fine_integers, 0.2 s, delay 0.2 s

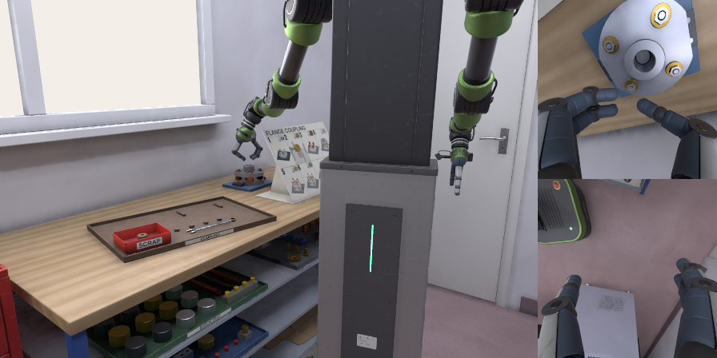R 600 -221 45, 0 0 -100, 100 0 0, 126, tips 0 -75 146, 12 74 147, -12 74 147. L 566 629 107, 14 -2 -99, -67 74 -11, 22, tips 0 21 130, 12 -19 131, -12 -19 131. Base. Camera -1059 -91 436, 91 35 -23, 36 -93 -1
60037,-22060,4502,-22208,-22207,41,12610,0,-7487,14558,1152,7363,14674,-1151,7363,14674,56573,62934,10667,-10920,28060,-1004,2250,0,2055,12963,1151,-1941,13076,-1151,-1869,13053,0,0,0

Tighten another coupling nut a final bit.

60052,-22057,4499,-22213,-22213,25,12610,0,-7483,14560,1151,7361,14675,-1152,7361,14675,56490,62506,11602,-15605,25559,-1274,2275,0,2047,12970,1152,-1993,13062,-1152,-1828,13077,5,2,-5
